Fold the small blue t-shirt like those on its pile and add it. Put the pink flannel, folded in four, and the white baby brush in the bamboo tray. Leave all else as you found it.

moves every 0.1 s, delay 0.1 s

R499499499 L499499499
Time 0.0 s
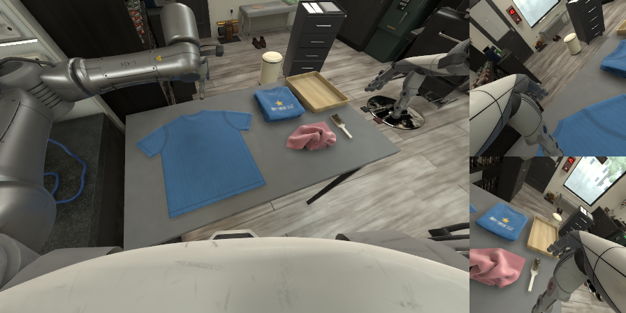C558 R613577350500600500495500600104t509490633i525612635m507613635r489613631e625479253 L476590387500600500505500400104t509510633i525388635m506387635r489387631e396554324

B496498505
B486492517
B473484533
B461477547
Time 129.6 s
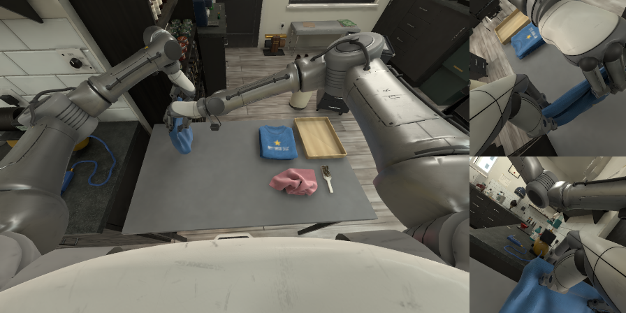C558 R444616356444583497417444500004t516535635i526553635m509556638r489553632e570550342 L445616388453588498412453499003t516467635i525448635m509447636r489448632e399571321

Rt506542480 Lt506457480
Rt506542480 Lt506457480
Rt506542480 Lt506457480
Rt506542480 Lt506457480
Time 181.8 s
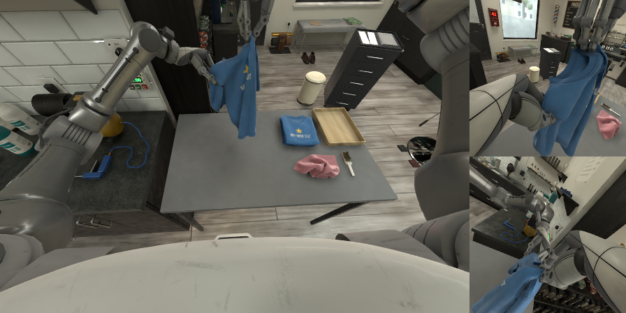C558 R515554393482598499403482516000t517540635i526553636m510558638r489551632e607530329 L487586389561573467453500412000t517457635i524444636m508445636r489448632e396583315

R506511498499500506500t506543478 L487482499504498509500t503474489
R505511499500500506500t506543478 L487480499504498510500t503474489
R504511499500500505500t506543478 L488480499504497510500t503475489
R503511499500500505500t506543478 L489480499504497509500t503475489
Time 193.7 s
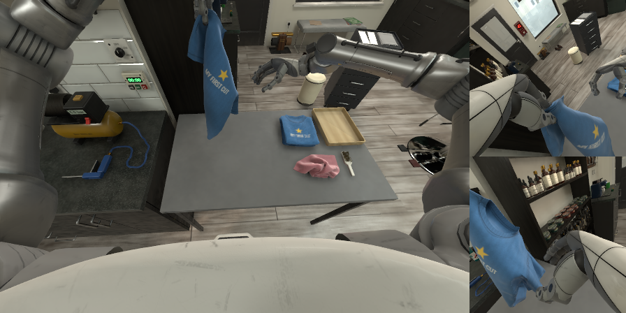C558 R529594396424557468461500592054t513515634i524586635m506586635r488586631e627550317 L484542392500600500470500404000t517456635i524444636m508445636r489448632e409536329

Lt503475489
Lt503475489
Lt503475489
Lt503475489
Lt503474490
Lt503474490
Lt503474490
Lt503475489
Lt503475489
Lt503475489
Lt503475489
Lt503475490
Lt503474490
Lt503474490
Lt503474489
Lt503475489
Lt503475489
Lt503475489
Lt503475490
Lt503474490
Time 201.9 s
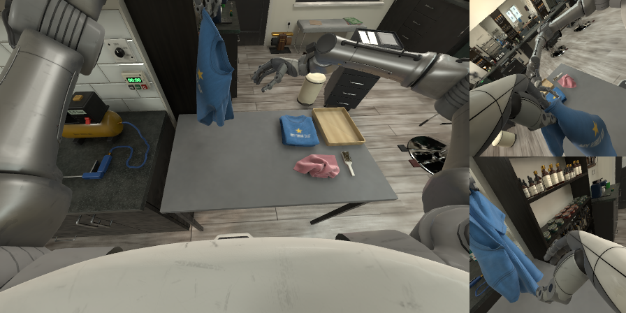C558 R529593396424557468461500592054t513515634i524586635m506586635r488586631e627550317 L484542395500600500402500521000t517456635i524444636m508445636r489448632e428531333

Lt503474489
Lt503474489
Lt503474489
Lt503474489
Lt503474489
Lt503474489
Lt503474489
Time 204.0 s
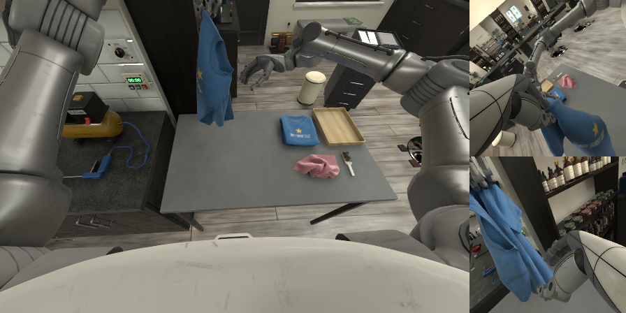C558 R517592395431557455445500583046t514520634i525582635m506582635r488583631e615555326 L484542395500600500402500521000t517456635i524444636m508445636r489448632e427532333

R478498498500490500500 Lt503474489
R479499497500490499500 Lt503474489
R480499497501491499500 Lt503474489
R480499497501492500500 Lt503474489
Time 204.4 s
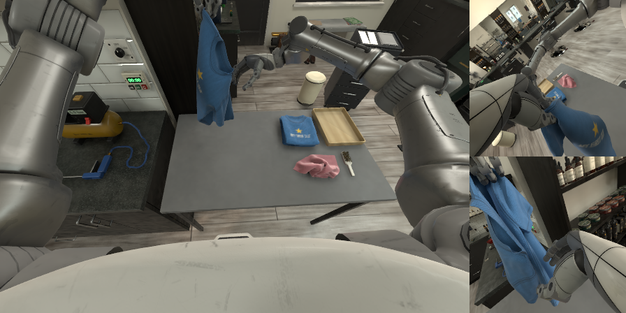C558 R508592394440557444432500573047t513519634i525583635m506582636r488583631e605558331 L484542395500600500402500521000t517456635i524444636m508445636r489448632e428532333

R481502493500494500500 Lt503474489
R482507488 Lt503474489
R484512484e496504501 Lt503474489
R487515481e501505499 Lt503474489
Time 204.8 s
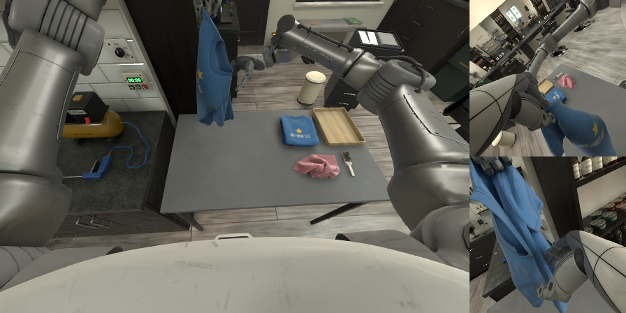C558 R500594392445557439426500567047t513519634i525583635m506582636r488583631e598560334 L484542394500600500402500521000t517456635i524444636m508445636r489448632e428532333

R489514482e501508498 Lt503474489
R492511486 L500499498t503474489
R495507491 Lt503474489
R497503495 Lt503474489
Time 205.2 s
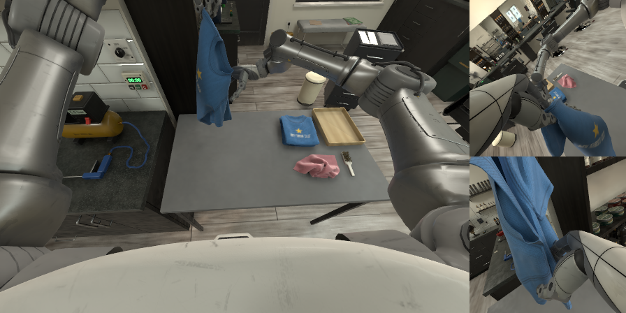C558 R495600386445557439426500567047t513519634i525583635m506582636r488583631e599562333 L484542395500600500402500521000t517456635i524444636m508445636r489448632e428532333

Lt503474489
Lt503474489
Lt503474489
Lt503474489
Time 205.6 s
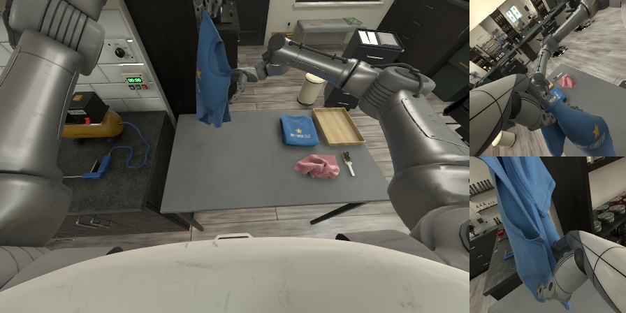C558 R495601385445557439426500567047t513519634i525583635m506582636r488583631e600562333 L484542395500600500402500521000t517456635i524444636m508445636r489448632e428532333

Lt503474489
R500499499 Lt503474489
Lt503474489
Lt503474489
R500499498 Lt503474489
Lt503474489
Lt503474489
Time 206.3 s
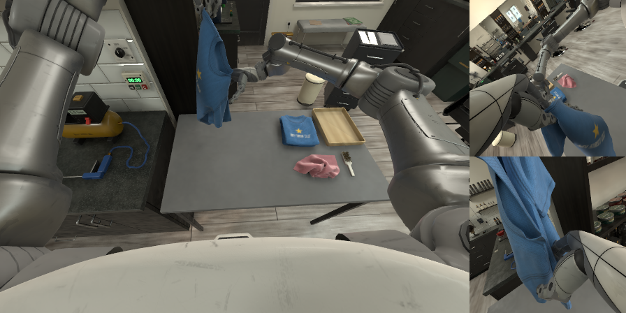C558 R495601385445557439426500567047t513519634i525583635m506582636r488583631e600562333 L484542395500600500402500521000t517456635i524444636m508445636r489448632e428532333

Lt503474489
Rt500503500i500497500m500497500r500497500 Lt503474489
Rt501505500i500495500m500495500r500495500 Lt503474489
Rt501505500i500495500m500495500r500495500 Lt503474489
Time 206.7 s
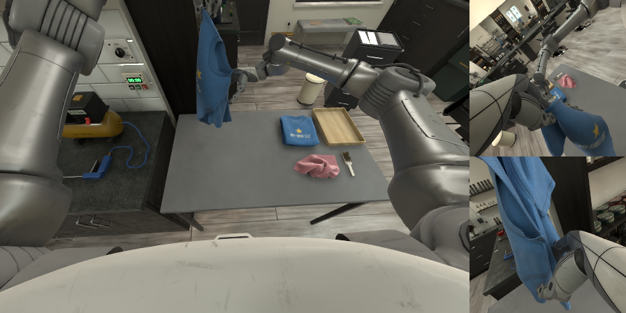C558 R495601385445557439426500567044t514521634i525581635m506581636r488582631e600562333 L484542395500600500402500521000t517456635i524444636m508445636r489448632e428532333

Rt501504500i500495500m500495500r500495500 Lt503474489
Rt501504500i500495500m500495500r500495500 Lt503474489
Ri500495500m500495500r500495500 Lt503474489
Rt501504500i500495500m500495500r500495500 Lt503474489
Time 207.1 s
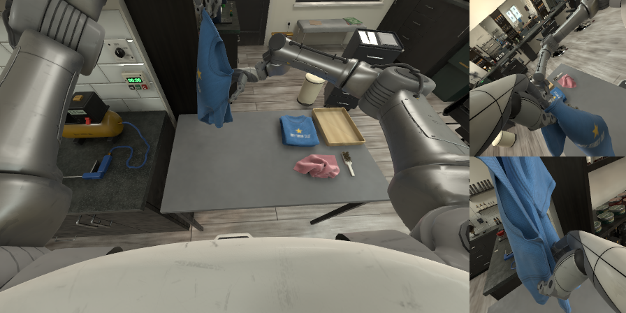C558 R495601385445557439426500567032t515526634i525574636m506574636r489575631e600562333 L484542395500600500402500521000t517456635i524444636m508445636r489448632e428532333

Rt501504500i500495500m500495500r500495500 Lt503474489
Ri500495500m500495500r500495500 Lt503474489
Rt501504500i500495500m500494500r500495500 Lt503474489
Rt501504500i500494500m500494500r500495500 Lt503474489
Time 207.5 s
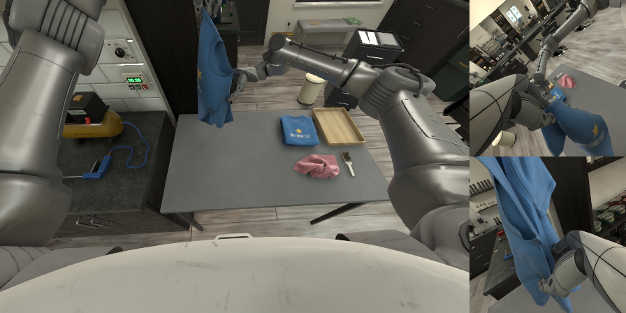C558 R495601385445557439426500567021t515530634i525568636m506568636r489569631e600562333 L484542395500600500402500521000t517456635i524444636m508445636r489448632e428532333

Ri500494500m500494500r500495500 Lt503474489
Rt501504501i500494500m500494500r500495500 Lt503474489
Ri500494500m500494500r500495500 Lt503474489
Rt501505500i500494500m500494500r500495500 Lt503474489
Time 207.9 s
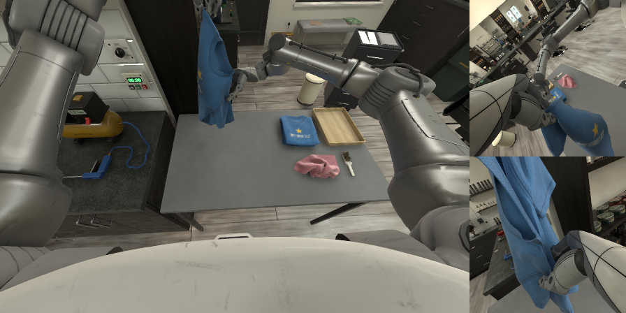C558 R495601385445557439426500567011t516534634i525562636m506561636r489563631e600562333 L484542395500600500402500521000t517456635i524444636m508445636r489448632e428532333

Rt501507500i500494500m500494500r500495500 Lt503474489
Rt501507500i500493499m500494500r500495500 Lt503474489
Rt501507499m500495499r500495500 Lt503474489
Rm500497498r500494500 Lt503474489
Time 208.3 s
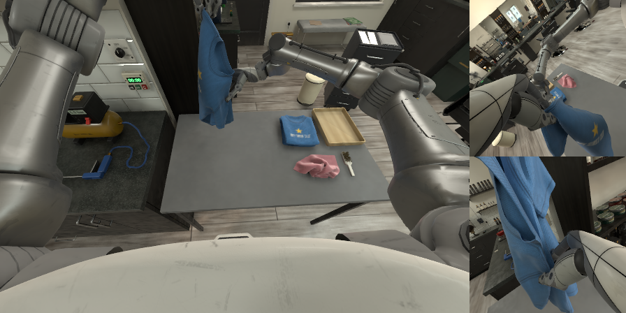C558 R495601385445557439426500567002t516537636i525556636m506555637r489557631e600562333 L484542395500600500402500521000t517456635i524444636m508445636r489448632e428532333

Rt502517495i498491497m500494497 Lt503474489
Rt503525491i496486495m500491496 Lt503474489
Rt504529489i495484494m499490495 Lt503474489
Rt504530489 Lt503474489
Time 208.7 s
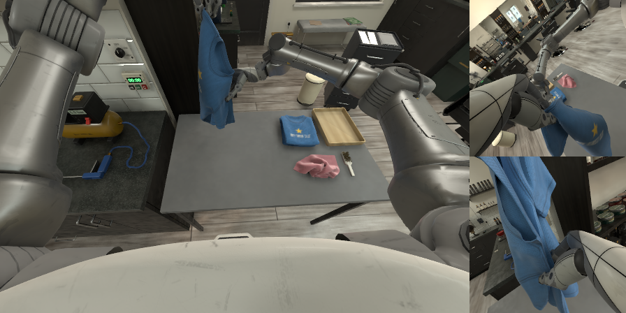C558 R495601385445557439426500567000t516538636i525554636m508555637r489552632e600562333 L484542395500600500402500521000t517456635i524444636m508445636r489448632e428532333

Rt504530488m498489494 Lt503474489
Rt504529489 Lt503474489
Rt503529489i501483493m500490495 Lt503474489
Rt503529489 Lt503474489
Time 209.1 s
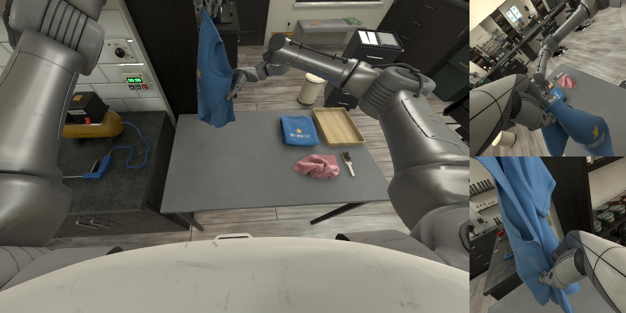C558 R495601385445557439426500567000t516539636i519556636m506554637r489551632e600562333 L484542395500600500402500521000t517456635i524444636m508445636r489448632e428532333

Rt503529489 Lt503474489
Rt504529488 Lt503474489
Rt504529488 Lt503474489
Rt504529489 Lt503474489
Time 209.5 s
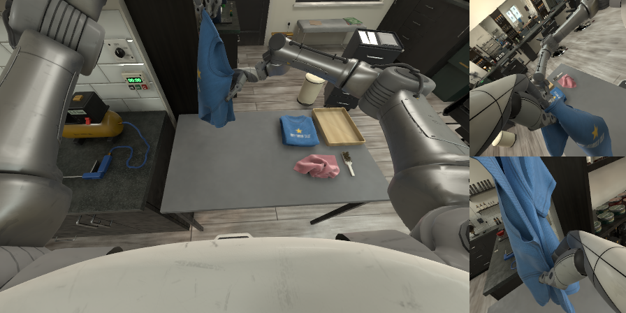C558 R495601385445557439426500567000t516539636i518556636m507554637r489551632e600562333 L484542395500600500402500521000t517456635i524444636m508445636r489448632e428532333

Rt503529489 Lt503474489
Rt503529489 Lt503474489
Rt503529489 Lt503474489
Rt503529489 Lt503474489
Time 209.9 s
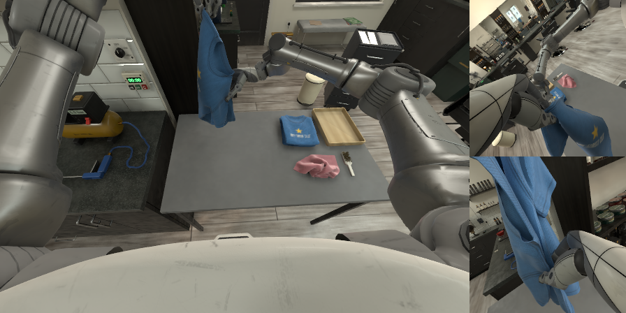C558 R495601385445557439426500567000t516539636i518556636m507554637r489551632e600562333 L484542395500600500402500521000t517456635i524444636m508445636r489448632e428532333

Rt503529489 Lt503474489
Rt504529489 Lt503474489
Rt504529489 Lt503474489
Rt503529489 Lt503474489
Rt503529489 Lt503474489
Rt503529489 Lt503474489
Rt504529489 Lt503474489
Rt504529489 Lt503474489
Rt503529489 Lt503474489
Rt503527489m499492495r500501500 Lt503474489
Rt502516494i504492497m499501498r500508501 Lt503474489
R500499499t499498498i506506500m500514499r500514501 Lt503474489
Rt498488499i505518500m500517500r500525502 Lt503474489
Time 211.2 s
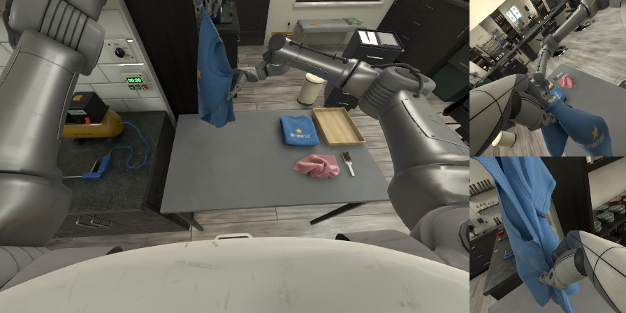C558 R495601385445557439426500567000t517539635i519556636m507555636r489553632e600562333 L484542395500600500402500521000t517456635i524444636m508445636r489448632e428532333

Rt498485499i503519500m500515499r500518500 Lt503474489
Ri501514499m500510499r500508498 Lt503474489
Rt499496500i500504499r500501498 Lt503474489
Rm500502500 Lt503474489
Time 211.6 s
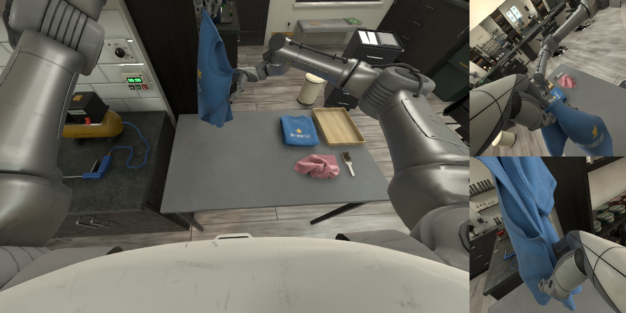C558 R495601385445557439426500567032t515527634i525575636m507573635r488575632e600562333 L484542395500600500402500521000t517456635i524444636m508445636r489448632e428532333

Lt503474489
Rt500501500 Lt503474489
R500498499 Lt503474489
Lt503474489
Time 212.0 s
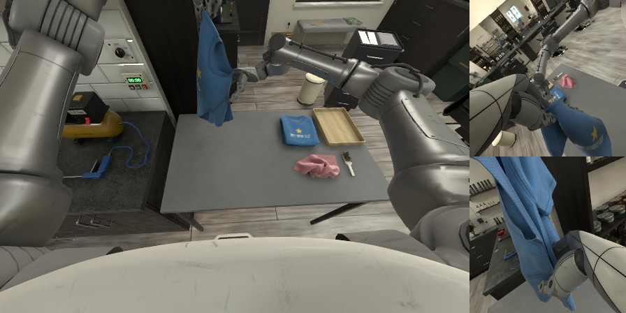C558 R495601385445557439426500567033t514526634i525575635m507575635r488575631e600562333 L484542395500600500402500521000t517456635i524444636m508445636r489448632e428532333

Lt503474489
Lt503474489
R501498499 Lt503474489
R502496501 Lt503474489
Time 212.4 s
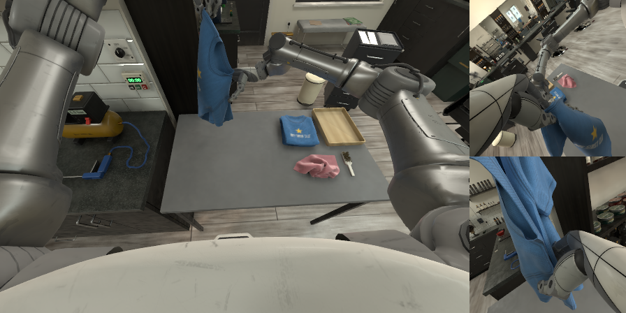C558 R495601385445557439426500567033t515526634i525575635m507575635r488575631e600562333 L484542395500600500402500521000t517456635i524444636m508445636r489448632e428532333

R504494503 Lt503474489
R506492506 Lt503474489
R508490508 Lt503474489
R509488509 Lt503474489
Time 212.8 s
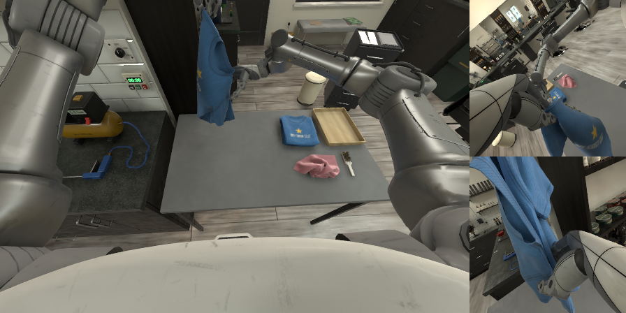C558 R497599387445557439426500567033t515526634i525575635m507575635r488575631e600561333 L484542395500600500402500521000t517456635i524444636m508445636r489448632e428532333

R510488510 Lt503474489
R510488510 Lt503474489
R508490508 Lt503474489
R506492505 Lt503474489
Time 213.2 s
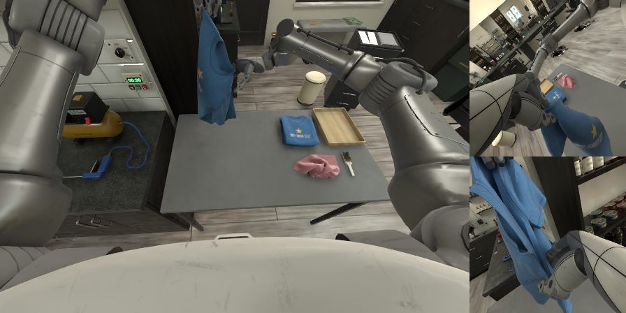C558 R501594392445557439426500567033t515526634i525575635m507575635r488575631e599560334 L484542395500600500402500521000t517456635i524444636m508445636r489448632e428532333

R504494503 Lt503474489
Lt503474489
Lt503474489
Lt503474489
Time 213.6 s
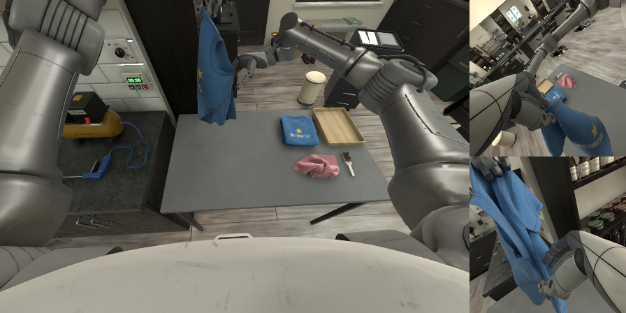C558 R503592394445557439426500567033t515526634i525575635m507575635r488575631e598559334 L484542395500600500402500521000t517456635i524444636m508445636r489448632e428532333

Lt503474489
Lt503474489
Lt503474489
Lt503474489
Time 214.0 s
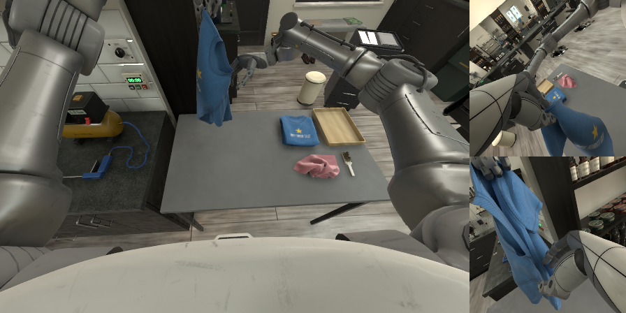C558 R503592394445557439426500567033t515526634i525575635m507575635r488575631e598559334 L484542395500600500402500521000t517456635i524444636m508445636r489448632e428532333

Lt503474489
Lt503474489
Lt503474489
R500499499 Lt503474489
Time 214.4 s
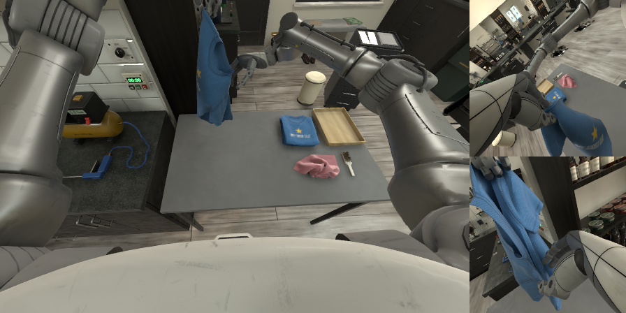C558 R503592394445557439426500567033t515526634i525575635m507575635r488575631e598559334 L484542395500600500402500521000t517456635i524444636m508445636r489448632e428532333

Lt503474489
Lt503474489
Lt503474489
Lt503474489
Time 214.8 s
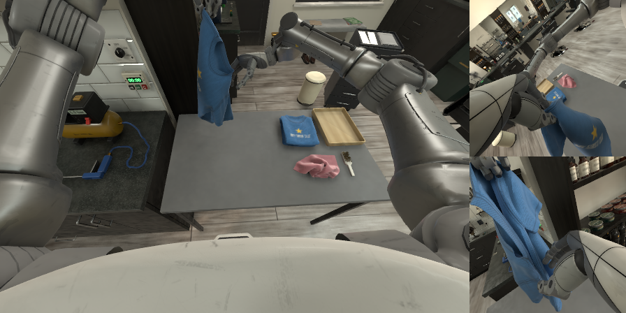C558 R503592394445557439426500567033t515526634i525575635m507575635r488575631e598559334 L484542395500600500402500521000t517456635i524444636m508445636r489448632e428532333

Lt503474489
Lt503474489
Lt503474489
Lt503474489
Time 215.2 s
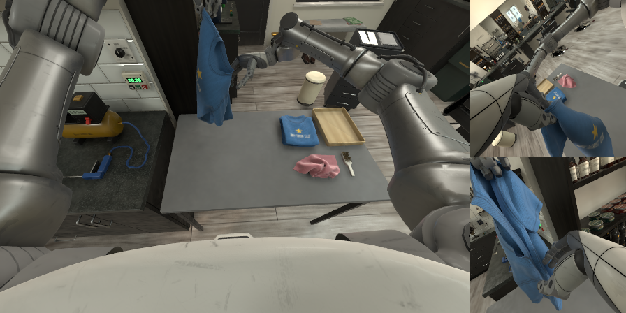C558 R503592394445557439426500567033t515526634i525575635m507575635r488575631e598559334 L484542395500600500402500521000t517456635i524444636m508445636r489448632e428532333

Lt503474489
Lt503474489
Lt503474489
Lt503474489
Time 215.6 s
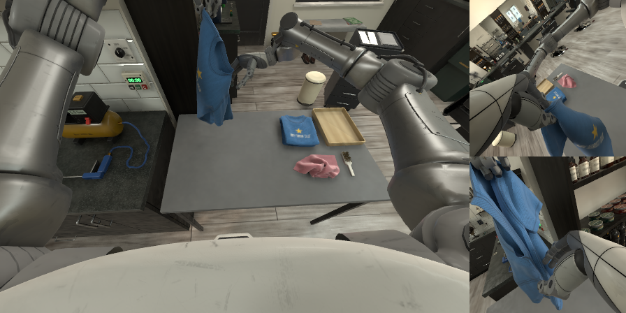C558 R503592394445557439426500567033t515526634i525575635m507575635r488575631e598559334 L484542395500600500402500521000t517456635i524444636m508445636r489448632e428532333

Lt503474489
Lt503474489
Lt503474489
Lt503474489
Rt500498500i500501500m500501500r500502500 Lt503474489
R501500498500501500500i500502500m500502500 Lt503474489
R503501497500502501500 Lt503474489
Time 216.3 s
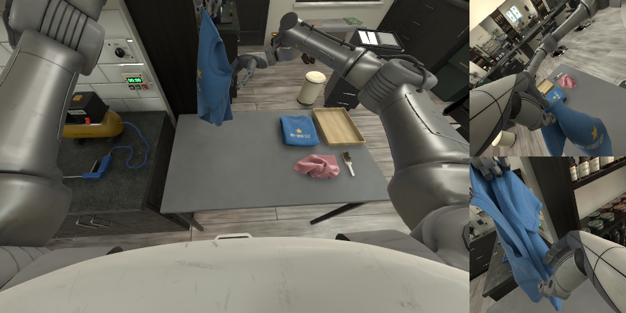C558 R503592394445557439426500567033t515526634i525575635m507576635r488576631e598559334 L484542395500600500402500521000t517456635i524444636m508445636r489448632e428532333

R505502496499504502500 Lt503474489
R507504495499506502500 Lt503474489
R508506495498507502500 Lt503474489
R508506494498508503500e515503492 Lt503474489
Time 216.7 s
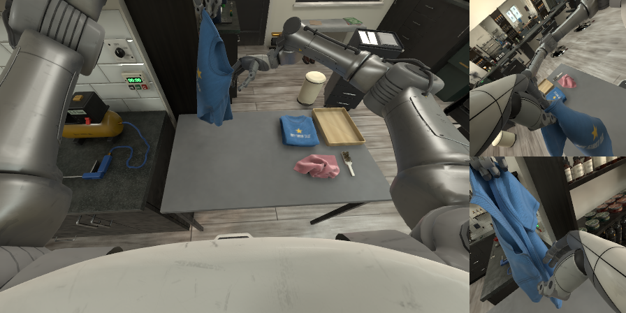C558 R505594393441556442430499571037t514525634i525577635m507577635r488577631e603560332 L484542395500600500402500521000t517456635i524444636m508445636r489448632e428532333

R508507494498509503500 Lt503474489
R508506494498508503500 Lt503474489
R506506494498508503500 Lt503474489
R505507494498508503500 Lt503474489
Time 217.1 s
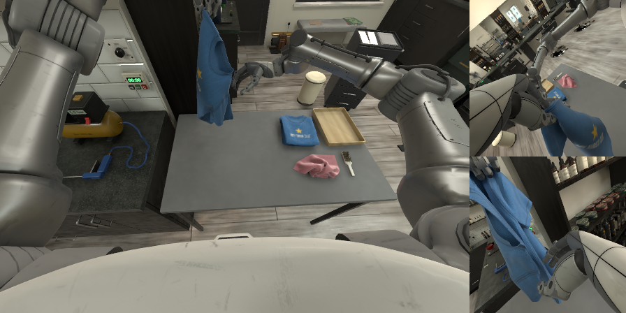C558 R508596392432551448439499579037t514524634i525577635m507577635r488577631e610561328 L484542395500600500402500521000t517456635i524444636m508445636r489448632e428532333

R505507494498509503500 Lt503474489
R504507493498508503500 Lt503474489
R503506494498508503500 Lt503474489
R502506494498508502500 Lt503474489
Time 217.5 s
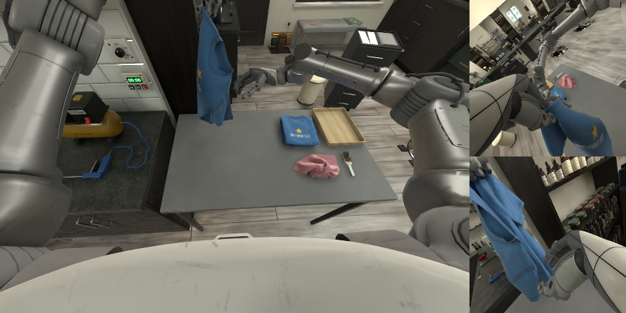C558 R510599390424547455449499586037t514524634i525577635m507577635r488577631e617562323 L484542395500600500402500521000t517456635i524444636m508445636r489448632e428532333

R502507494498509502500 Lt503474489
R501507494498508503500 Lt503474489
R501507494499508503500 Lt503474489
R500507494499509503500 Lt503474489
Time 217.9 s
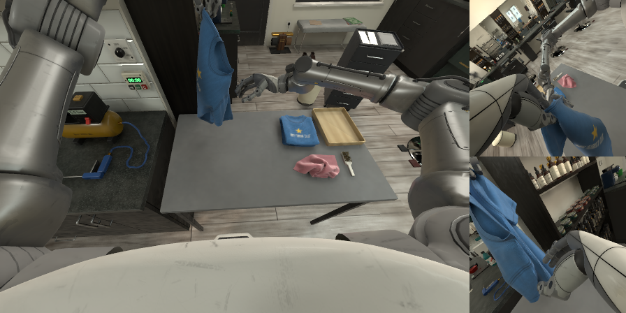C558 R511602389417543463459500591037t514524634i525577635m507577635r488577631e621562320 L484542395500600500402500521000t517456635i524444636m508445636r489448632e428532334

R498506493499509503500 Lt503474489
R498506493499508503500 Lt503474489
R496506493499508502500 Lt503474489
R495507493500508502500 Lt503474489
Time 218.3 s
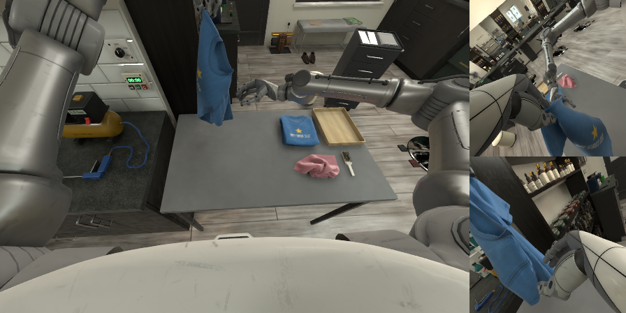C558 R511605387411538473471500596037t514524634i525577635m507577635r488577631e624559319 L484542395500600500402500521000t517456635i524444636m508445636r489448632e428532334

R494506493500509503500 Lt503474489
R494507493499509503500 Lt503474489
R493506493499508503500 Lt503474489
R492507494500508502500 Lt503474489
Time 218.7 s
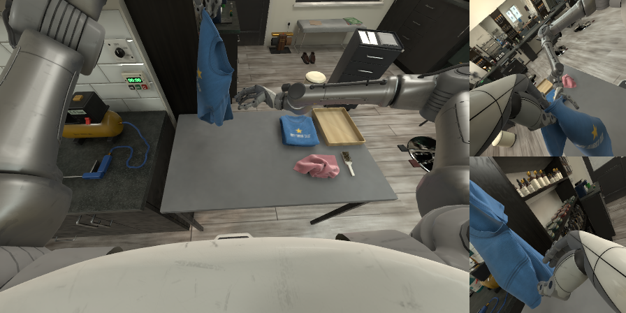C558 R509609385407534485484500599037t514524634i525577635m507577635r488577631e622552321 L484542395500600500402500521000t517456635i524444636m508445636r489448632e428532334

R491508496500507502500 Lt503474489
R489507496500506501500 Lt503474489
R485507496 Lt503474489
R480506498500501500500 Lt503474489
